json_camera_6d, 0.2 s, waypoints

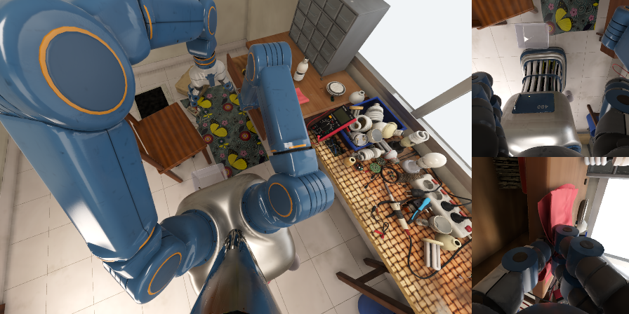R 234 -293 826, 86 -17 49, 36 -47 -80, 0, tips 0 -6 117, 16 9 120, -16 8 120. L -84 -222 543, 0 36 93, 93 -34 13, 115, tips 0 72 116, 15 -71 117, -15 -71 117. Camera 813, 0 -36 -93
{"right": {"position": [0.234, -0.293, 0.826], "rotation": [-0.367, -0.866, 0.339, 0.365, -0.470, -0.804], "gripper": 0.000, "thumb": [0.000, -0.006, 0.117], "index": [0.016, 0.009, 0.120], "middle": [-0.016, 0.008, 0.120]}, "left": {"position": [-0.084, -0.222, 0.543], "rotation": [-0.362, -0.869, 0.338, 0.932, -0.337, 0.131], "gripper": 0.115, "thumb": [0.000, 0.072, 0.116], "index": [0.015, -0.071, 0.117], "middle": [-0.015, -0.071, 0.117]}}

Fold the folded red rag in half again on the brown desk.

{"right": {"position": [0.246, -0.304, 0.807], "rotation": [-0.368, -0.865, 0.342, 0.532, -0.497, -0.685], "gripper": 0.000, "thumb": [0.000, 0.004, 0.111], "index": [0.015, 0.002, 0.117], "middle": [-0.015, 0.001, 0.117]}, "left": {"position": [-0.083, -0.221, 0.542], "rotation": [-0.362, -0.869, 0.337, 0.932, -0.337, 0.131], "gripper": 0.115, "thumb": [0.000, 0.072, 0.116], "index": [0.015, -0.071, 0.117], "middle": [-0.015, -0.071, 0.117]}}
